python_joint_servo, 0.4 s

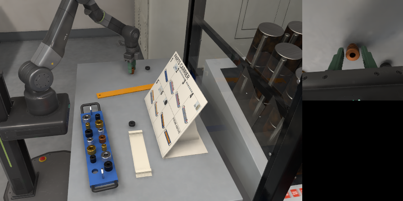R joints -36 47 80 0 54 70, 536 265 28, 0 0 -100, 56 83 0, 39. Torso joints 416. Base. Camera 370 -1166 824, 16 80 -58, 98 -18 2
arm.servo_j([-0.629, 0.818, 1.389, -0.003, 0.935, 1.223])
arm.gripper.move(0.039)
torso.move(0.416)
base.move(0.000, 0.000, 0.000)

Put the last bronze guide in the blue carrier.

arm.servo_j([-0.630, 0.816, 1.389, -0.003, 0.937, 1.223])
arm.gripper.move(0.000)
